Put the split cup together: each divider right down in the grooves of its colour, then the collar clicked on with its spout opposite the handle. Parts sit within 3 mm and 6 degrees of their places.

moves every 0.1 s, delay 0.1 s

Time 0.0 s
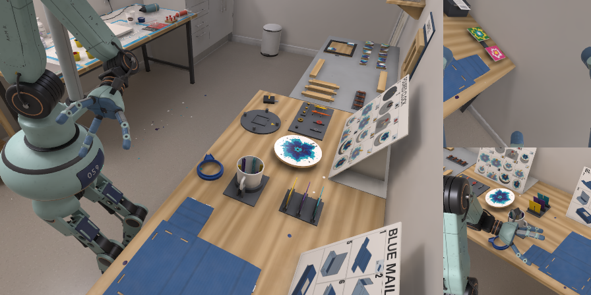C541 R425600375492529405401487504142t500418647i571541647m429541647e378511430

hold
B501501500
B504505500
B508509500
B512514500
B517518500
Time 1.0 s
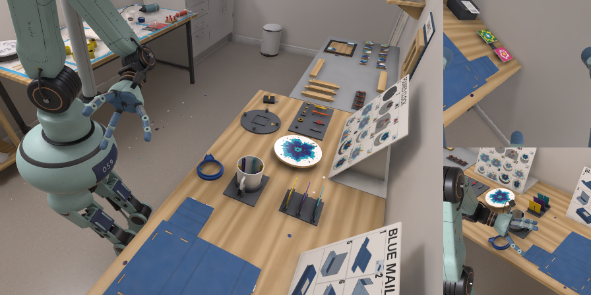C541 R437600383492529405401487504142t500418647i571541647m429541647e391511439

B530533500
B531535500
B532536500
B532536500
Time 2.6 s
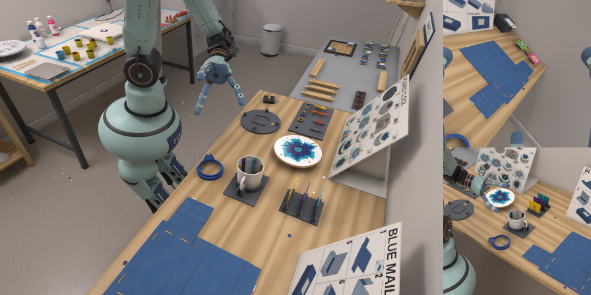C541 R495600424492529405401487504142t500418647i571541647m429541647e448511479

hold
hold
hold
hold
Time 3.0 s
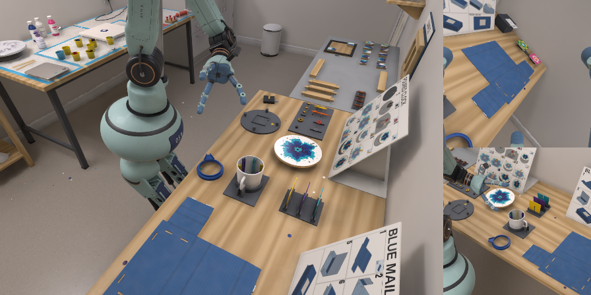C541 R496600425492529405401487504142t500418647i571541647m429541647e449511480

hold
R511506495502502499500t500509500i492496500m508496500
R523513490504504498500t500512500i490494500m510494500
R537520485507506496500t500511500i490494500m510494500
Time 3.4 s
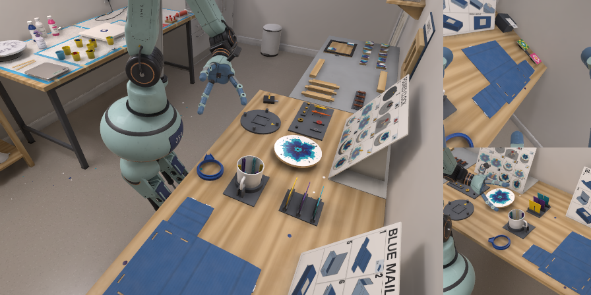C541 R496600424492530405401487504142t500418647i571541647m429541647e451511480

R545525482509507495500t500508499i491495499m509495499
R549528479509508495500t500506500i491495500m509495500
R550529478509508494500t500505500i491495500m509495500
R551529478510508494500t500506500i490494500m510494500
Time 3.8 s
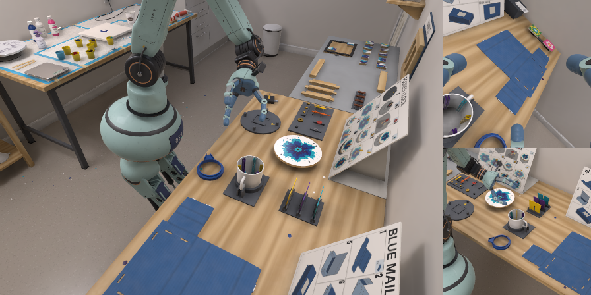C541 R513610418484541410401491514117t500433647i557533647m443533647e471518477

R551528479510508494500t500507500i490494500m510494500
R551529478510508494500t500508500i490494500m510494500
R551529478509507494500t500508500i490494500m510494500
R552529478509507494500t500508500i490494500m510494500
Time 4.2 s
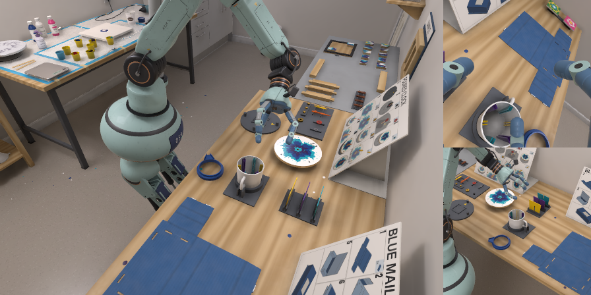C541 R538625408475556421404496528092t500441647i544526647m456526647e490531470

R550528478509508494500t500508500i490494500m510494500
R549528478509508494500t500508500i489494500m511494500
R546526480509507494500t500511500i489494500m511494500
R537521484507505495500t500512500i489494500m511494500
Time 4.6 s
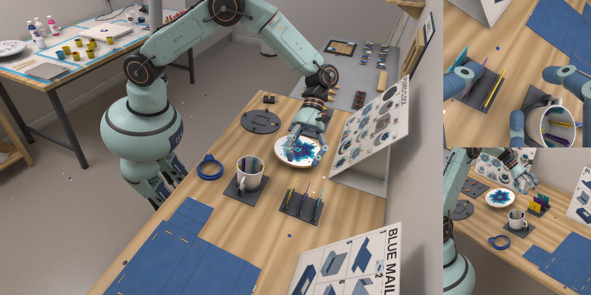C541 R560639399470569434409499541067t500451647i533519647m467519647e506550461

R525514490504503496500t500512500i489494500m511494500
R513507495502501498500t500512500i490494500m510494500
R504502499501500499500t500513500i495497500m505497500
Rt500513500i496498500m504498500
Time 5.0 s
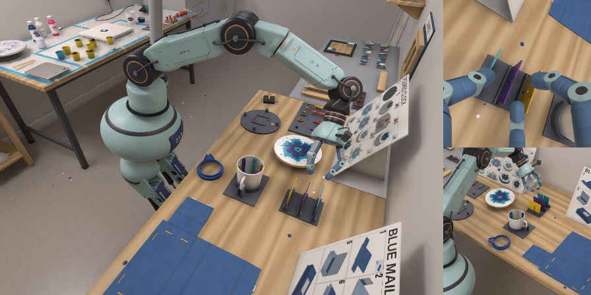C541 R572646395469575442411500546038t500466647i520512647m480512647e514565456

R500500500t500504500i497498499m503498499
Rt500507496i488493494m512493494
R499502500t500505500i499500500m501500500
R495509498t500510497i490494495m510494495
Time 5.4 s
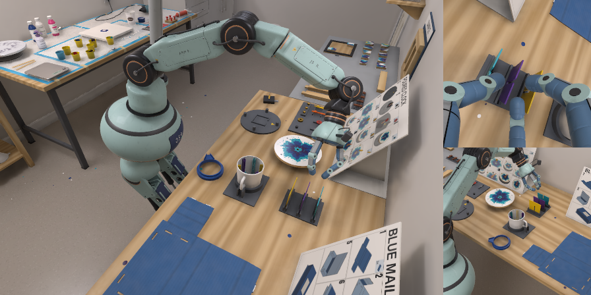C541 R572646395470575442411500546022t500477646i514508646m486508646e513565456

R491517495t500516493i483490489m517490489
R488523492t500499501i505502502m495503502
R486527490500499500500i510506505m490506505
R487526488
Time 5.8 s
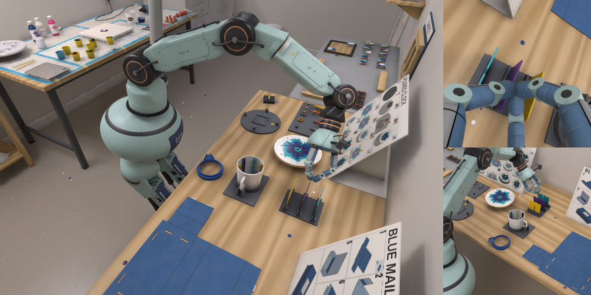C541 R568652392470575442411500546000t500489642i506502641m494502641e513566454

R491521487
R495517488
R496513490
R498507494
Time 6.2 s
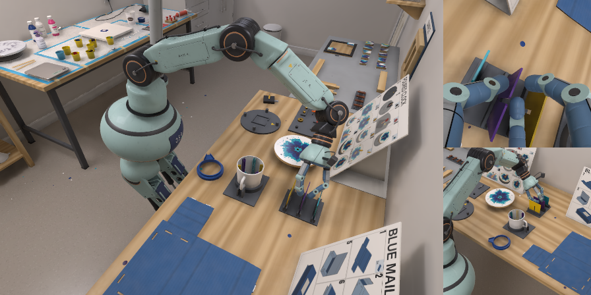C541 R564662387470575441411500545021t500481646i516509647m484509647e513569451

hold
hold
hold
R501499500
R501497501500501499500
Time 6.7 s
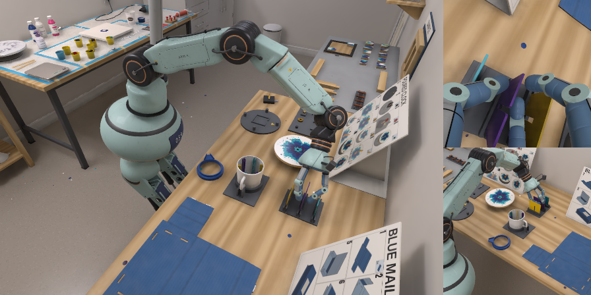C541 R564664385470575441411500545022t500481647i516509647m484509647e513570450

hold
R500499500500500500500
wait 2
Rt500505500i496498500m505498500
hold
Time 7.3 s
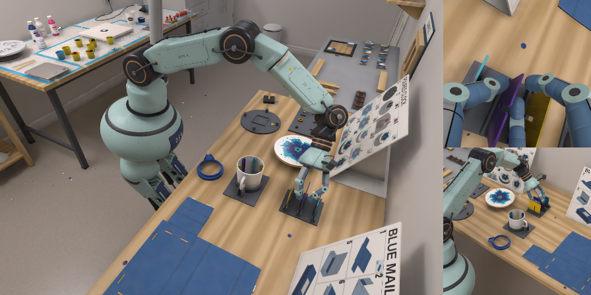C541 R564663386470576442411500546022t500481647i516509647m484509647e513570450

Rt500505500i495497500m505497500
Rt500505500i495497500m505497500
Rt500505500i495497500m505497500
Rt500505500i495497500m505497500
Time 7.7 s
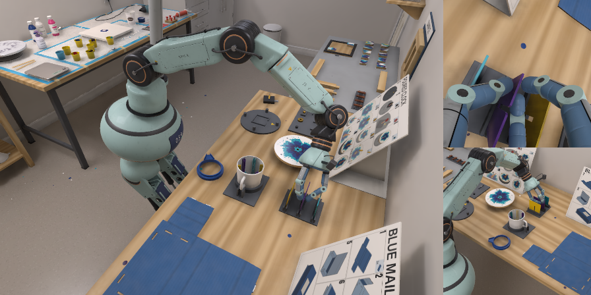C541 R564663386470576442411500546010t500487647i512507647m489507647e513570450

Ri495497500m505497500
Rt500502499i498498499m502498499
Rt500512493i486491490m515491490
Rt500522485i474484477m526484477
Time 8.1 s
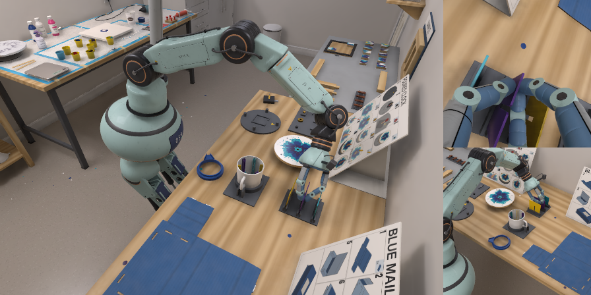C541 R564663386470576442411500546003t500489647i508505648m493505648e513570450

Rt500529480i468481469m532480468
Rt500527481m530481470
Rm531481470
hold
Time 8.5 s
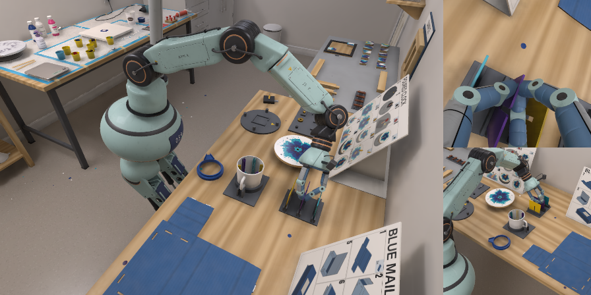C541 R564663386470576442411500546000t500492645i505504645m495504645e513570450

hold
R500488500t500523485i472483475m528483475
R500475500t500521487i475485478m525484478
R500461501t500520488i476486480m523485480
R498452501t500518489i478486482m522486482
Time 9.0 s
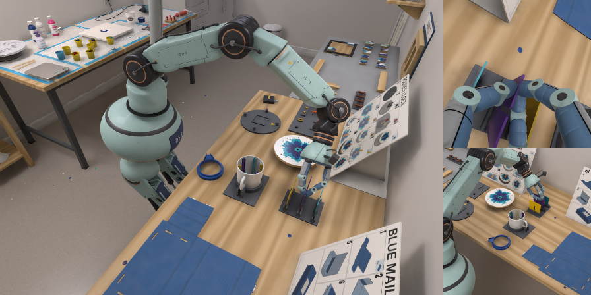C541 R564656386470576442411501546000t500492646i505504645m495504645e512566450

R493447505500496500500i479487483m521486483
R486452510500491501500t500517490i479487484m521487484
R475472519500482501500i480488484m520487484
R465493527500475500500i480488485
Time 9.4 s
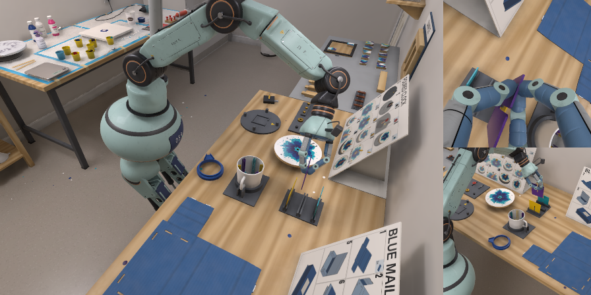C541 R561636388475576440408501539000t500491646i506504645m495504646e504550454

R458503532500471500500t500516491m519488485
R455506534500469501500i481488485
R456506534501470501500
R456506533501470501500
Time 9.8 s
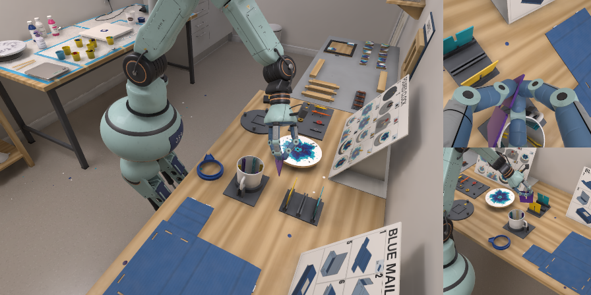C541 R545635400503574433400501497000t500491646i506504645m495504646e484527464

R460506530501473501500
R464506526501476501500
R474504518501482501500i481488486
R484503512501489501500
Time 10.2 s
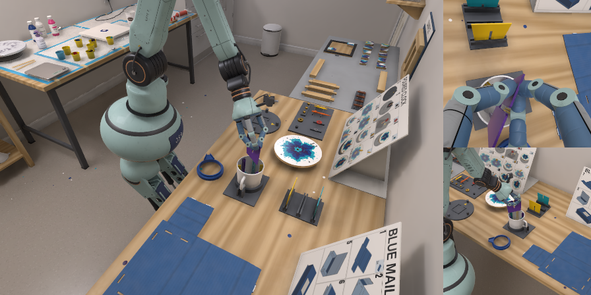C541 R526637414531575442412501453000t500491646i506504645m495504646e466517470

R493502506501495501500
R498501501
hold
R500500499
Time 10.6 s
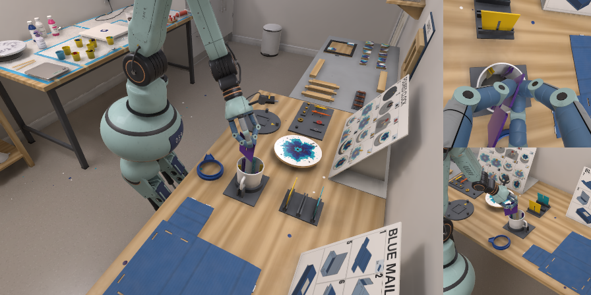C541 R524638416535576445415500447000t500491646i506504645m495504646e461515471

hold
hold
R505502492501499499500
R509505484
R508508484501499499500
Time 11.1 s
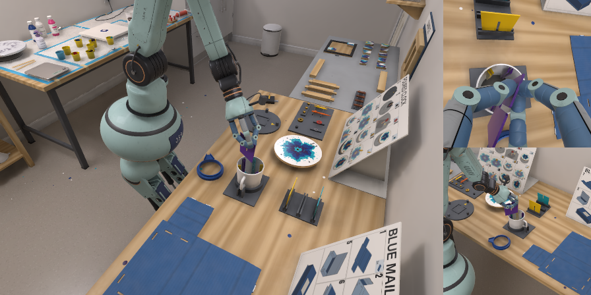C541 R524638415536576445415501447000t500491646i506504645m495504646e462515470

R506509489501499499500
R503509495
R501510499
R501512500
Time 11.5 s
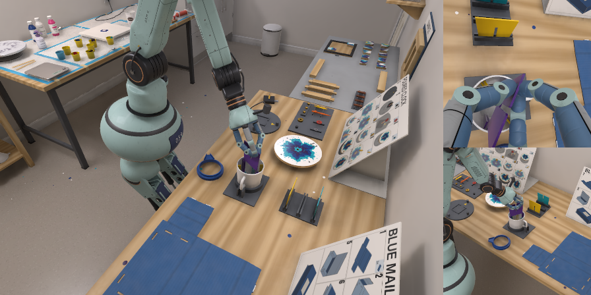C541 R527642410537576447416503446000t500491646i506504645m495504646e467518466

R501515500
R500520500
R500523500
R500523500
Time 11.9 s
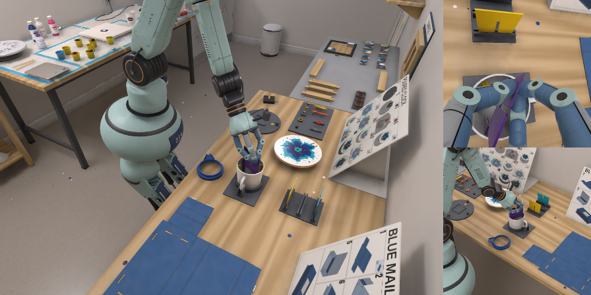C541 R528647410537576447416503446000t500491646i506504645m495504646e473521463

R500520500
R500512500
hold
hold
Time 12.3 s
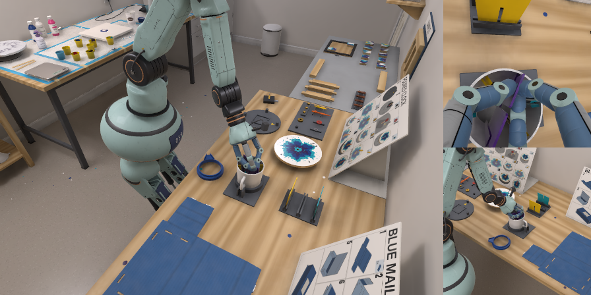C541 R528657410537576447416503446000t500491646i506504645m495504646e480526459

hold
R500499500t500512493i485491490m514491490
Rt500504498i495497497m505497497
R500498500t500499500i501500500m499500500
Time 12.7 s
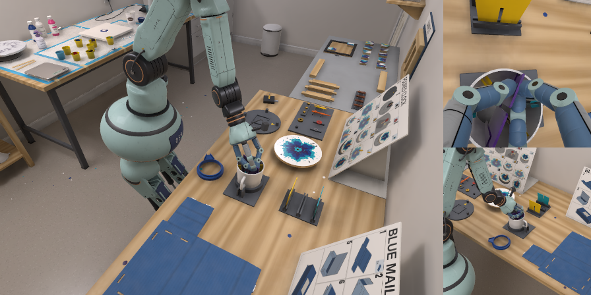C541 R527657410537576447416503446000t500491646i506504646m495504646e480526459

R500497500t500497500i503502500m497501500
R500492500t500496500i504502500m496502500
R500486499t500491499i508504500m491504500
R505481498500503500500t500492500m491504501
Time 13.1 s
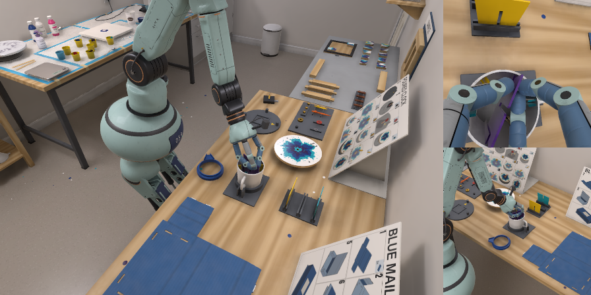C541 R528654410537576447416503446007t500487646i509506646m492506646e479525460

R512479496500507500500t500496500i506503500
R522486493500512500500i503502501
R532494489499516500500i502501501
R540499487499520501500
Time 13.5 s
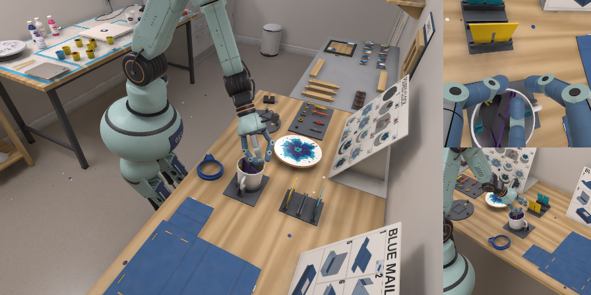C541 R533647408531576443411503455021t500481646i515509646m484509647e476523463

R544499485500524501500
R552498482500528501500
R557499481499531501500
R554500483499529500500
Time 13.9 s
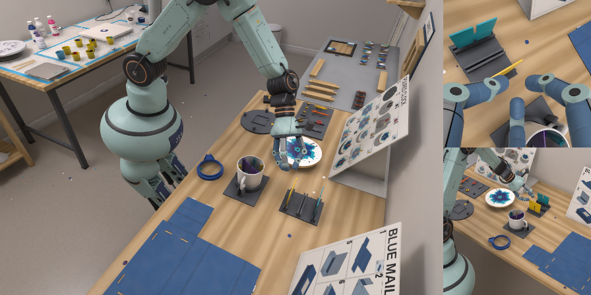C541 R555647400504576435400501496022t500481646i516509647m484510647e492534462

R549499484499526500500
R543497485499523500500
R536498487499519499500
R529498489498515499500
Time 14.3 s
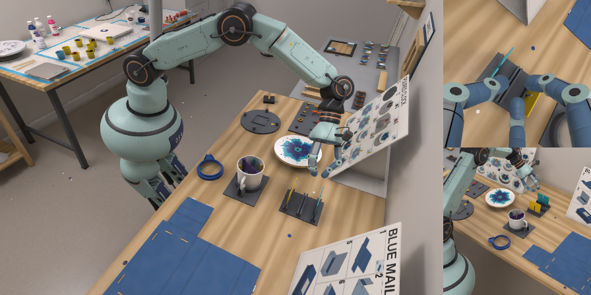C541 R575647395478576439406499533022t500481646i516509647m484510647e511559457

R520499492498510500500
R511499495499505500500
hold
hold
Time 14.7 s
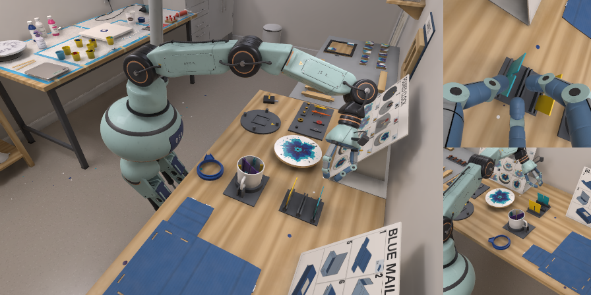C541 R582647393470576442411499545022t500481646i516509647m484510647e519582454

R500499498
hold
R499503498
R494509494499501499500
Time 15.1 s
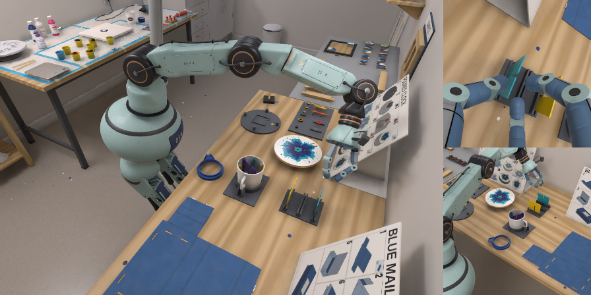C541 R582647392470575442411499545022t500481646i516509647m484510647e519583454

R488516490
R485523486
R485525485
R488523485
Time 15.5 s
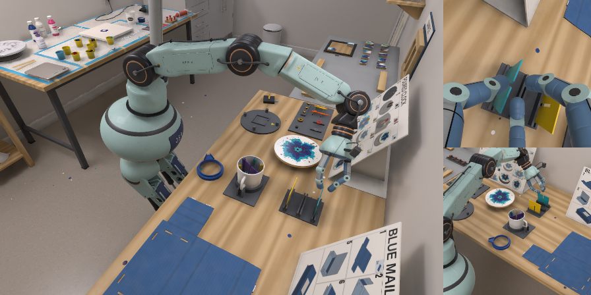C541 R577655387470575441411500546022t500481646i516509647m484510647e518580452

R492519486
R495516488
R497512491
R499506495
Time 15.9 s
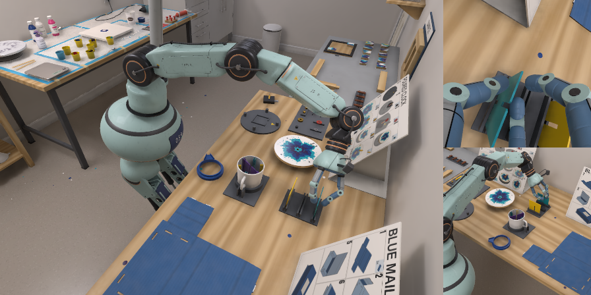C541 R573663381470575441411500546022t500481646i516509647m484510647e517583448

hold
hold
Rt500503500i497498500m504498500
Rt500505500i495497500m505497500
hold
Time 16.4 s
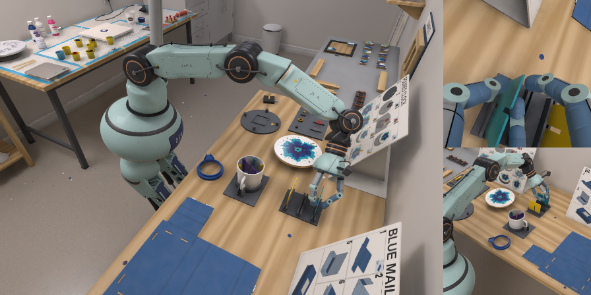C541 R573664380470575441411501546019t500482646i515509647m485509647e517584447

Rt500505500i495497499m505497499
Rt500505500i495497499m505497499
Ri495497500m505497500
Rt500505500m504498500
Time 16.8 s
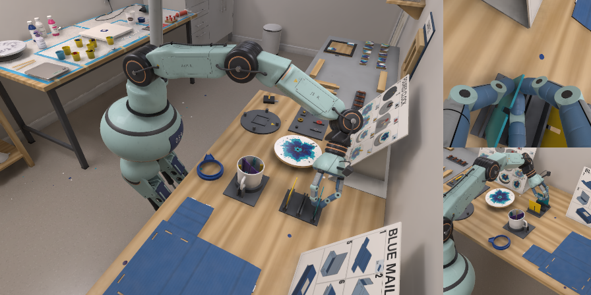C541 R573664380470575441411501546006t500488647i510506646m491506646e517584447

Rt500499500i496497500m500499500
Rt500503499i496497498m504497498
Rt500514492i483489488m518489488
Rt500525484i473484476m529483476
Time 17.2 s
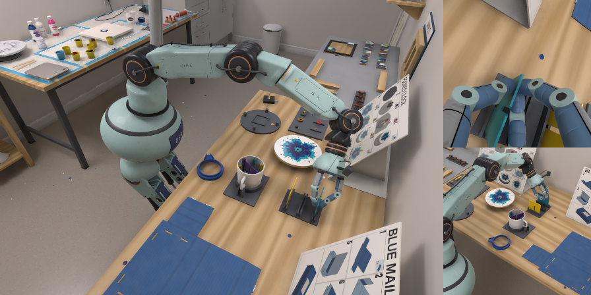C541 R573664380470575441411501546003t500489647i507504647m492504647e517584448

Rt500529479i468481469m532481469
Rt500527480
R500499500t500526482i470482471m530482471
R500491500t500523485i473484476m527484476
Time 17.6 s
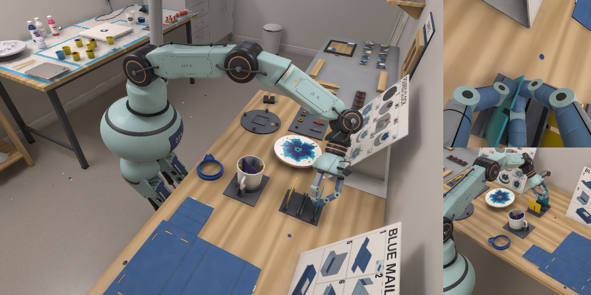C541 R573664380470575441411501546000t500491645i505504645m495503645e517584448

R500480500t500521487i475485479m525485479
R500466501t500519489i477486481m523486481
R499455501t500518489i478486482m522486482
R497447502t500518489i479487483m521487483
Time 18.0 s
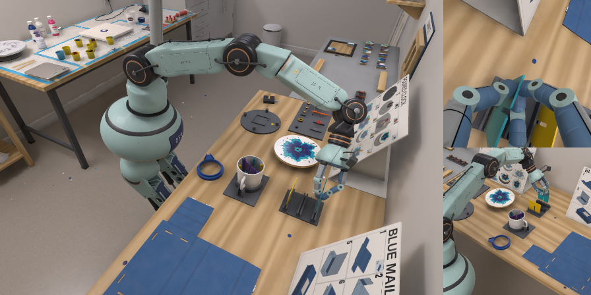C541 R573655381470575441411501546000t500491646i505504646m495504645e516578448

R494446504t500518490i479488484m521488484
R481462514t500517490m520488484
R464485527i480488485m520488485
R455499535
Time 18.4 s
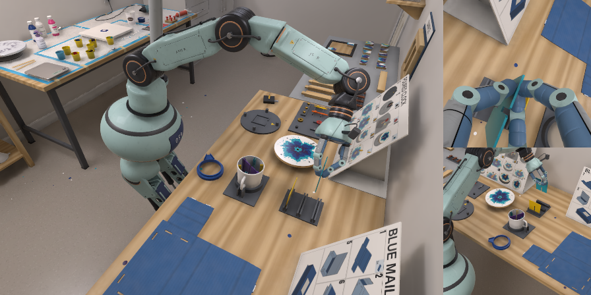C541 R567634385471575441411501546000t500491646i505503646m495503645e510562451

R452503537
R452505536
R452505536
R453505536m519488485
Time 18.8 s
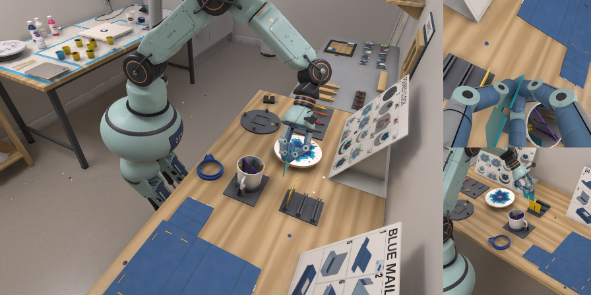C541 R546635400471575440411501545000t500491646i505503646m495503646e497540460

R456505534501502500500
R463504528i481488485
R473503521
R485502511
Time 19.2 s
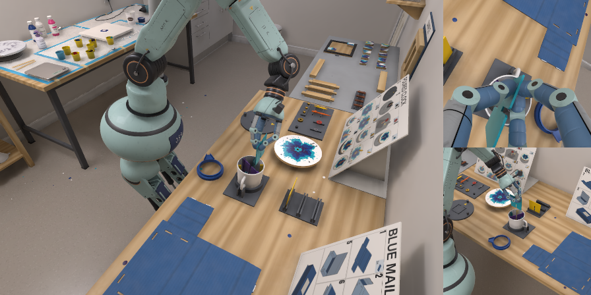C541 R528636413470575441411502546000t500491646i505503646m495503646e487529467

R495501504
hold
hold
R496505493501500501500
